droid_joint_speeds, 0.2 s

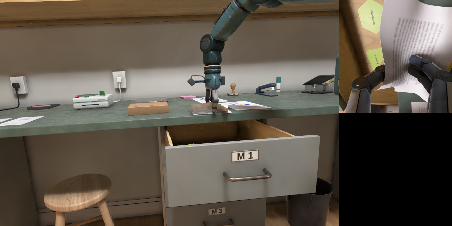R joints -30 -5 61 69 5 53 34, 505 317 202, -9 2 -100, 100 -3 -9, 20, tips 0 -9 122, 10 26 122, -10 25 122. Torso joints 653. Camera -228 532 336, 98 -8 -18, -9 -99 -5

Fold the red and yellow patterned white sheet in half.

[0.01, 0.05, 0.19, -0.42, -0.02, 0.23, -0.04, 0.78, 0.000, 0.000, 0.000, 0.000, 0.000, 0.000, 0.000, 0.000, 0.000, 0.000]
